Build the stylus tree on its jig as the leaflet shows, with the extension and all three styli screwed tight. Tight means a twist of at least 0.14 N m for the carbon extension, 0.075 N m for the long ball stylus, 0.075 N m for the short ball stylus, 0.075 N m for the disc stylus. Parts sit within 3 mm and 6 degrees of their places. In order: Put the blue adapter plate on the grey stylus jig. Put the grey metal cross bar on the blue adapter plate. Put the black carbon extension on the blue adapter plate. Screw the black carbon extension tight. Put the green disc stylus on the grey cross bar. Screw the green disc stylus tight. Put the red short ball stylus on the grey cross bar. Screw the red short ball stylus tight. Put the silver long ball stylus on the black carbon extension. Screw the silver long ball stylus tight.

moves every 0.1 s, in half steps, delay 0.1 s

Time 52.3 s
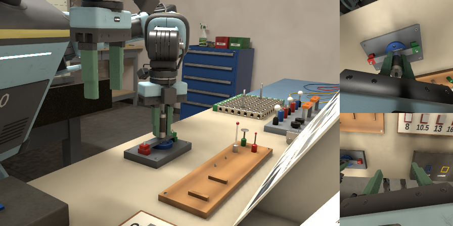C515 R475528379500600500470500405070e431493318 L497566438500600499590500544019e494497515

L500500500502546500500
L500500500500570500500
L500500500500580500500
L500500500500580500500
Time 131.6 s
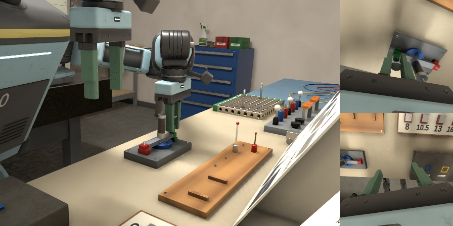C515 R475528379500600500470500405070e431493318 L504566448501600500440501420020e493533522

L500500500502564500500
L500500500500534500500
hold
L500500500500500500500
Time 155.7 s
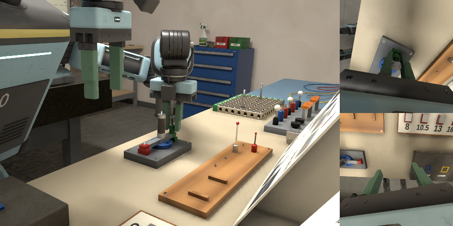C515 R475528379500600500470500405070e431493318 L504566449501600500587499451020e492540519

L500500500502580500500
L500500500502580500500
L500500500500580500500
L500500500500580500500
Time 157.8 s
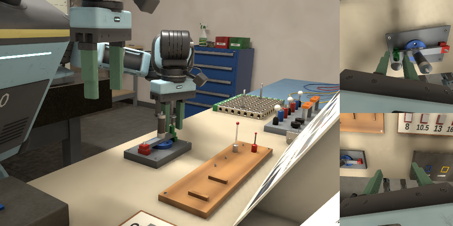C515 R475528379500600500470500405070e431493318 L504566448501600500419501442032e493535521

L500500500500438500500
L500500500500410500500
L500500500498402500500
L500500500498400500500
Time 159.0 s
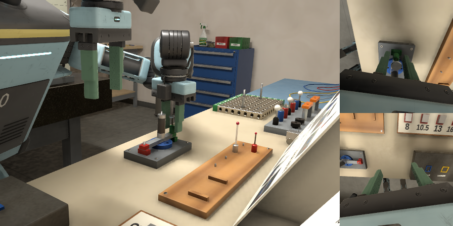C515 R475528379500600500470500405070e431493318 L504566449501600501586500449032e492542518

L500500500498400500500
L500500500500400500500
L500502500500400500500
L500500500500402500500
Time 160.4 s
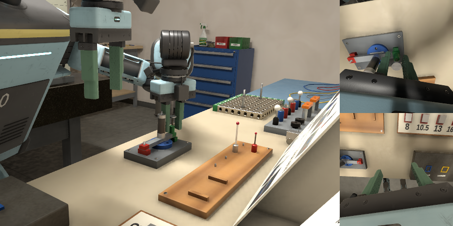C515 R475528379500600500470500405070e431493318 L504566449500600500581499558025e492544517

L500500500500500500497
hold
L500500500500500500497
hold
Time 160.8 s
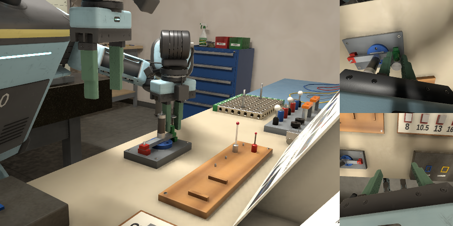C515 R475528379500600500470500405070e431493318 L504566449500600500581499558020e492544517

L500500500500500500497
hold
L500500500500500500497
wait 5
L500500500500510500500
L500500500500540500500
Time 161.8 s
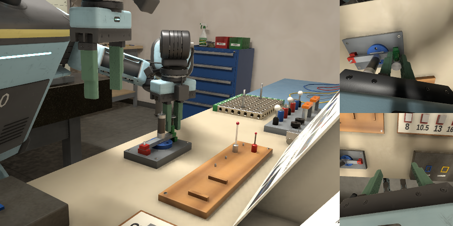C515 R475528379500600500470500405070e431493318 L504566449500600500583500556020e492543517

L500500500500568500500
L500500500500578500500
L500500500500580500500
L500500500502580500500
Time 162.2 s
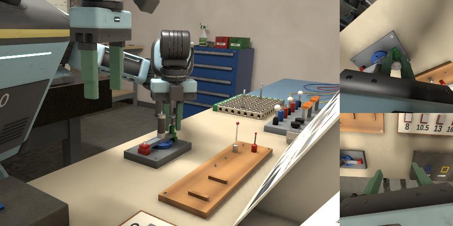C515 R475528379500600500470500405070e431493318 L504566449500600500600500505020e492542518

L500500500502580500500
L500500500500580500500
L500500500500580500500
L500500500500480500500
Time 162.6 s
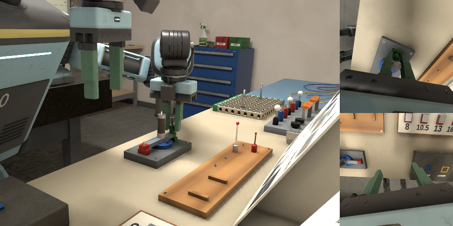C515 R475528379500600500470500405070e431493318 L504566449501600500585500448020e492540519

hold
hold
hold
hold
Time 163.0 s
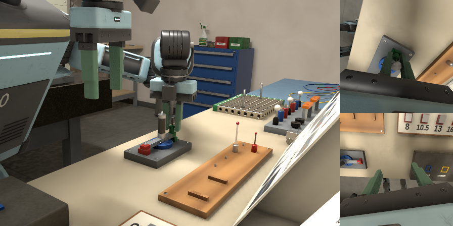C515 R475528379500600500470500405070e431493318 L504566449501600500595500470019e492541519

L500500500500500500512
hold
hold
hold
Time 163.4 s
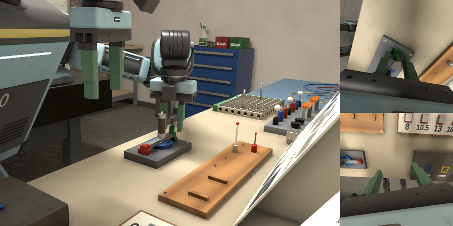C515 R475528379500600500470500405070e431493318 L504566449501600500595500470031e492541519

hold
L500500500500488500500
L500500500500450500500
L500500500500414500500
L500500500500400500500
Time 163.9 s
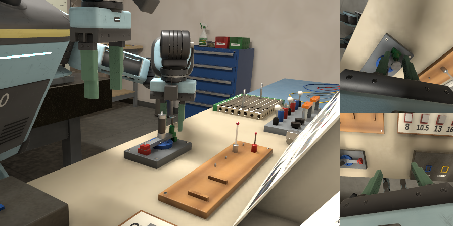C515 R475528379500600500470500405070e431493318 L504566449501600500600499494031e492541519

L500500500498398500500
L500500498498400500500
L500500498500428500500
L500500500500468500500
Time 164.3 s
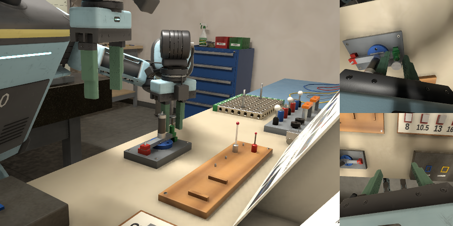C515 R475528379500600500470500405070e431493318 L504566448500600500578500562031e491544517

hold
hold
hold
L500500500500500500497
hold
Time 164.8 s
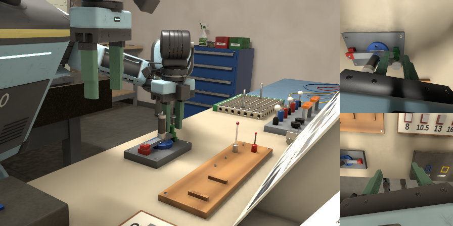C515 R475528379500600500470500405070e431493318 L504566449500600500574500567031e491544518

L500500500500500500497
hold
L500500500500500500497
hold
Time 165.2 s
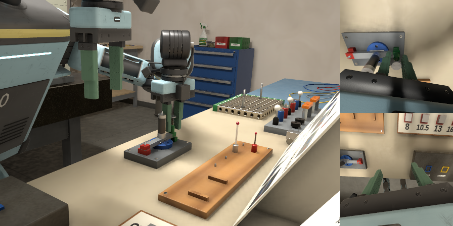C515 R475528379500600500470500405070e431493318 L504566449500600500574500568022e491544518

L500500500500500500497
hold
L500500500500500500497
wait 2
L500500500500500500497
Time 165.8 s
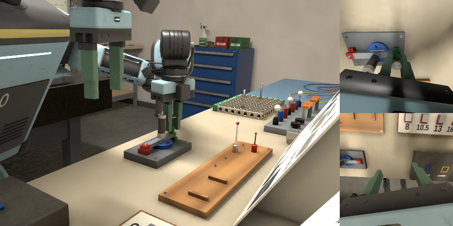C515 R475528379500600500470500405070e431493318 L504566449500600500574500568019e491544518

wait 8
L500500500500504500500
L500500500500512500500
L500502500500518500500
L500500500500522500500
L500500500502522500500
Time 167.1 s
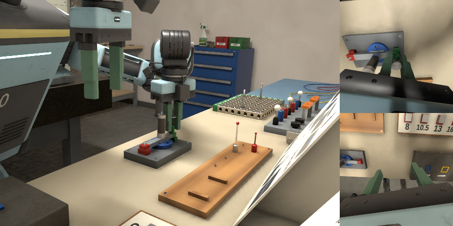C515 R475528379500600500470500405070e431493318 L504566449500600500580500560019e492543518

L500502500502518500500
L498500500500512500500
L498500500500508500500
L500500500500508500500
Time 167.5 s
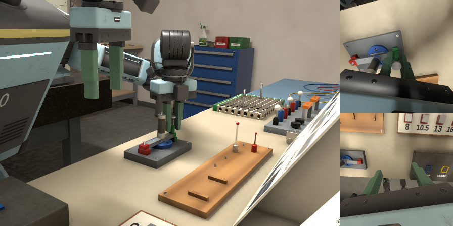C515 R475528379500600500470500405070e431493318 L504566449500600500586499551019e492543518

L500500500500508500500
L500500500500508500500
L500500500500506500500
L500500500500498500500
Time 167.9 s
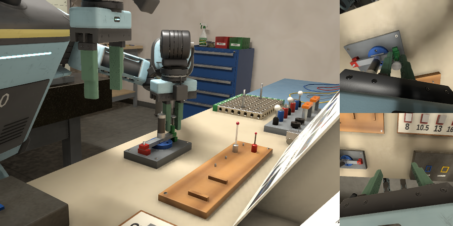C515 R475528379500600500470500405070e431493318 L504566449500600500589499546019e492543518

hold
hold
hold
hold
L500500500500500500512
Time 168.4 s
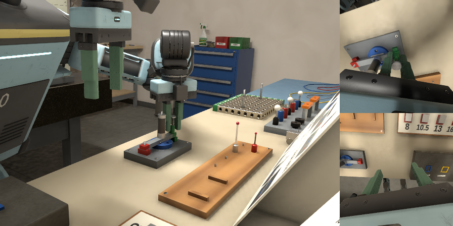C515 R475528379500600500470500405070e431493318 L504566449500600500588500547019e492543518

hold
hold
hold
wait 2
L500486500e505482503
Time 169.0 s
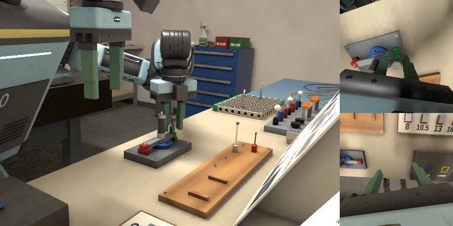C515 R475528379500600500470500405070e431493318 L504566449500600500588500547031e492543518

L500470500500502500500e511460505
L502452500e513442508
L506444501500504502500e513432508
L522444499500514500500e512426502
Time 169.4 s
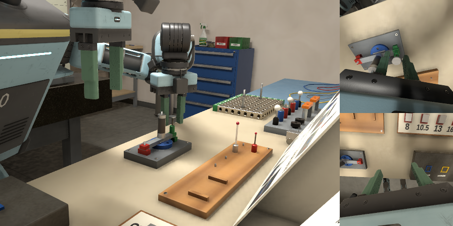C515 R475528379500600500470500405070e431493318 L504558449500600500589499546031e494531519

L538454495500522500500e508430503
L549470491498526500500e507438493
L555484490500530500500e505446491
L557496488500534500500e504452485
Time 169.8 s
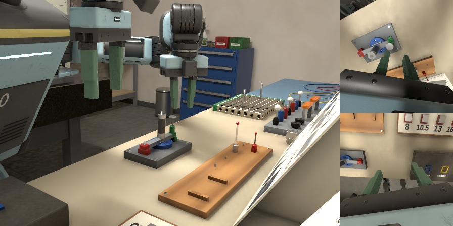C515 R475529379500600500470500405070e431493318 L513550447500600500595500531031e496518518

L557498488500534500497e503456481
L557500488500534500500e503472479
L557500490500534498500
L557500488500534498500
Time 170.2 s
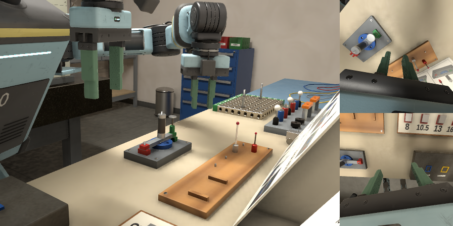C515 R475529379500600500470500405070e431493318 L525550444499600501600501505028e497512513

L555500488500534500500
L557498488500534500500
L557498488500534498500
L557500488500534498500
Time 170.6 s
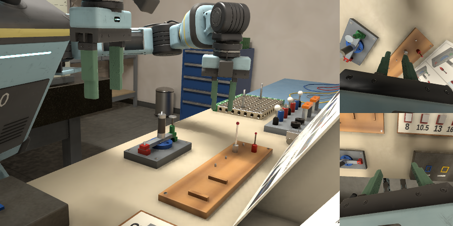C515 R475528379500600500470500405070e431493318 L537549442499600501598501480028e498511504

L557502488500534498500
L557502488500534498500
L555504488500532498500
L545512490500528500500
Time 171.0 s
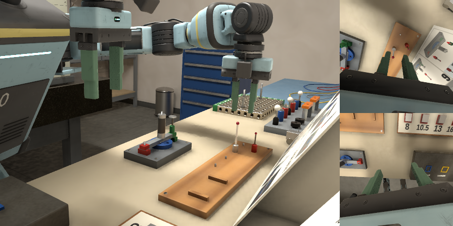C515 R475528379500600500470500405070e431493318 L550550439500600500590500456028e498509493

L535526491500522500500
L519544493500512498500
L508560497
L502560500
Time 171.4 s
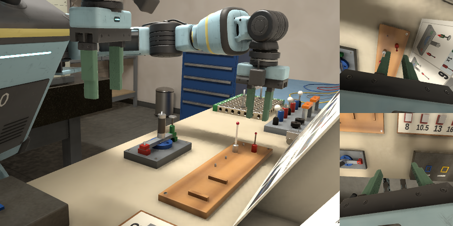C515 R475528379500600500470500405070e431493318 L556557437500600500583500444028e498513487

L500552502
L500540500e501512508
L500530500e501508504
L500514500
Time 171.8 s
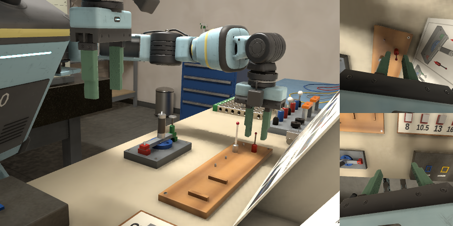C515 R475529379500600500470500405070e431493318 L556567437500600500583500444028e498517488

hold
L500502500
hold
L500500500500500500497
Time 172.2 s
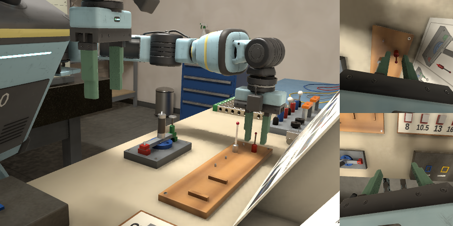C515 R475528379500600500470500405070e431493318 L556568437500600500583500444028e498518488

L500502500
L500508500
L500514500
L500516500
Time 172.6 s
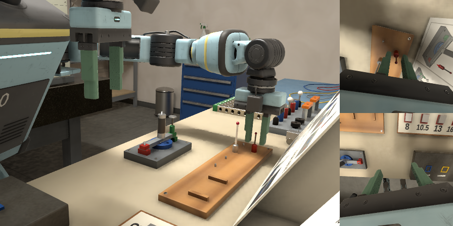C515 R475528379500600500470500405070e431493318 L556569437500600500583500444025e498518488

L500518500
L500516500
L500512500
L500508500
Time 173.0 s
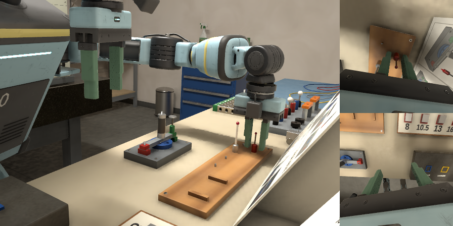C515 R475528379500600500470500405070e431493318 L556573437500600500583500445025e498520488

hold
L500502500
hold
hold
L500500500500500500495
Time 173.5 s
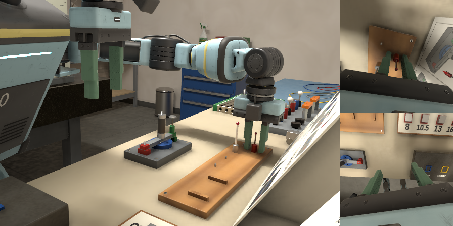C515 R475528379500600500470500405070e431493318 L556574437500600500583500444025e498521488

hold
L500500500500500500495
hold
L500500500500500500495
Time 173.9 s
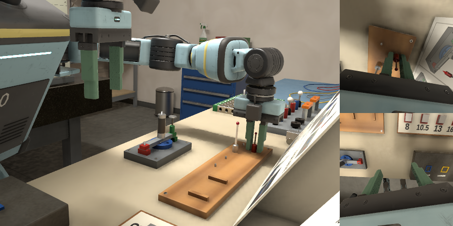C515 R475528379500600500470500405070e431493318 L556574437500600500583500445016e498521488

hold
L500500500500500500496
hold
L500500500500500500496
L500500500500500500505
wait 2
L500488500
L500474500
L500456500
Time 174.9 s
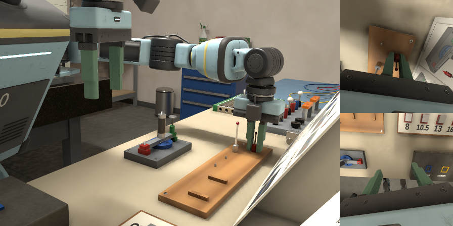C515 R475529379500600500470500405070e431493318 L556572437500600500583500444013e498519488

L498448500
L500444500
L500442500
L500442498
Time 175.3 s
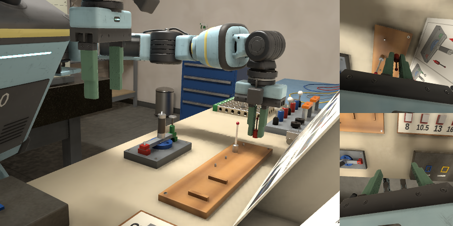C515 R475528379500600500470500405070e431493318 L556563438500600500583500445013e498515488

L498446498
L486458498
L473470494e501484522
L460484492e501492534
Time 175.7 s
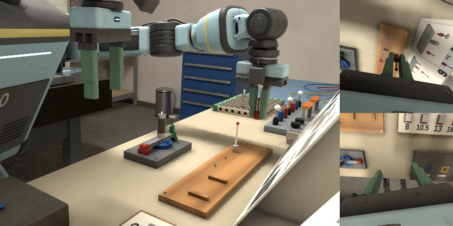C515 R475529379500600500470500405070e431493318 L554551437501600500583500444013e498509489

L450492489
L444498488
L442500488
L442504490500500502500
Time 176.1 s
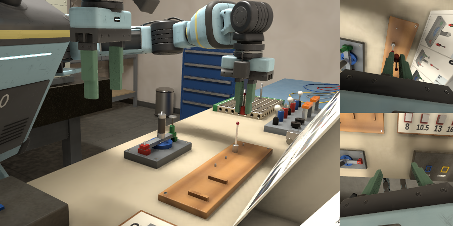C515 R475528379500600500470500405070e431493318 L543549435501600500583499445013e498510497

L444504490
L444506488
L444506488
L446506488e498500514
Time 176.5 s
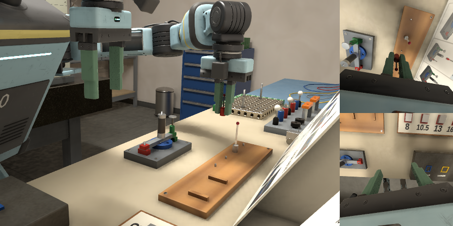C515 R475528379500600500470500405070e431493318 L532550433501600500583500445013e498512500

L446504490
L446506490
L444510490
L444506490
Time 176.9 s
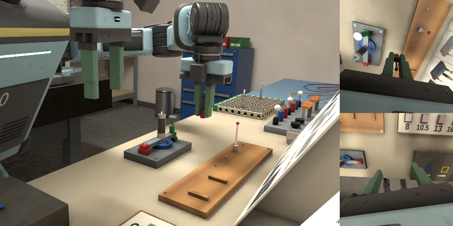C515 R475529379500600500470500405070e431493318 L518552430500600500583500445013e498513503

L444506490
L444506488
L446506488
L446506490
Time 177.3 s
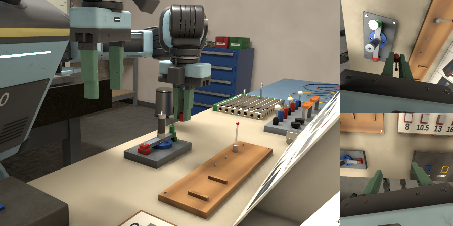C515 R475528379500600500470500405070e431493318 L506553428501600500583500445013e498514503

L444506490e501500494
L444506490e501496492
L448508489
L454512488
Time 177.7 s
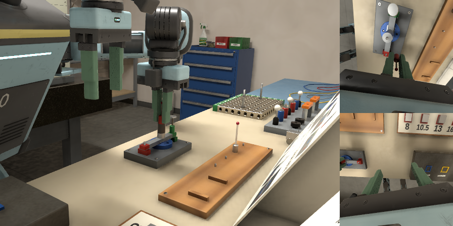C515 R475528379500600500470500405070e431493318 L494554426501600500583500445013e498514501

L462524491
L479532495
L494538499
L500534500
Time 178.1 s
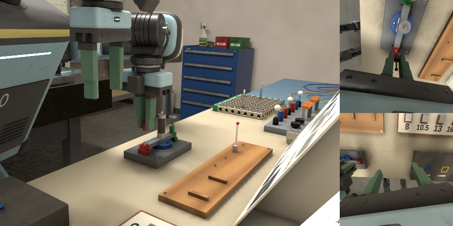C515 R475528379500600500470500405070e431493318 L488560424500600501583500445013e498518500

L500524500
L500512500
L500504500
hold
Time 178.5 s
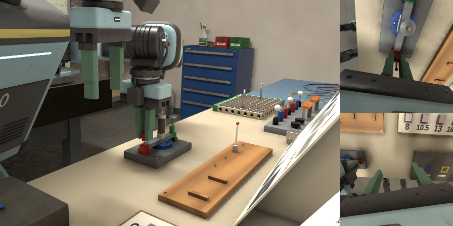C515 R475528379500600500470500405070e431493318 L488564424500600500583500445013e498520500

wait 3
L500502500
hold
hold
L500502500
hold
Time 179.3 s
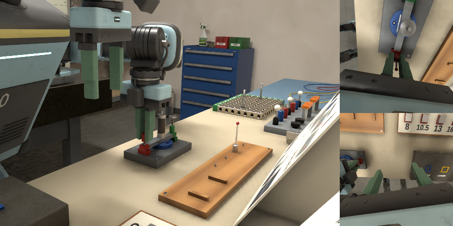C515 R475528379500600500470500405070e431493318 L488565424500600500583500445013e498520500

L498502500
hold
L500502500
hold
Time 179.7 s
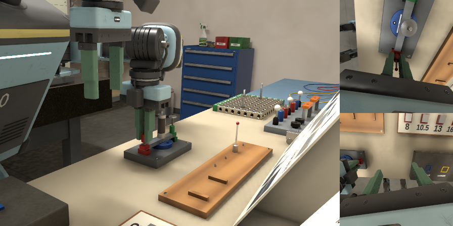C515 R475528379500600500470500405070e431493318 L488565424500600500583500445013e498520500

L500502500
L500502500
hold
L500504500
hold
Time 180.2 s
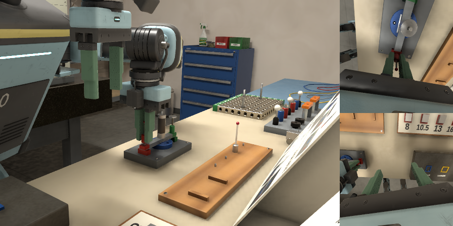C515 R475528379500600500470500405070e431493318 L488566424500600500583500445013e498521500

L500504500
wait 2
L500500500
L500502500
hold
